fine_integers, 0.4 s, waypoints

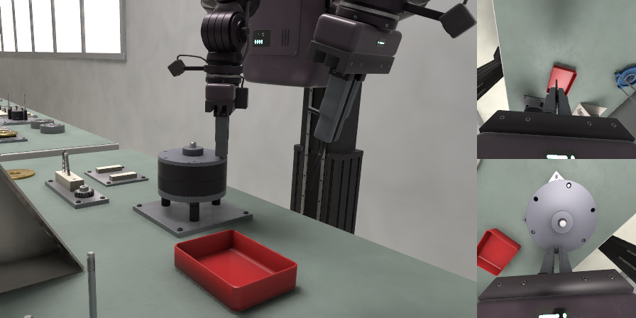R 376 128 138, -1 0 -100, -72 -70 0, 9. L 460 428 223, 4 -26 -97, 99 14 0, 5. Base. Camera 855 725 293, -64 -74 -22, -76 65 4
37588,12753,13771,28930,-12188,-114,870,45964,42807,22269,19191,22179,-2549,462,0,0,0

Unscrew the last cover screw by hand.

37685,12712,13750,30121,-8878,-109,621,45949,42793,22245,19192,22184,-2550,0,0,1,1
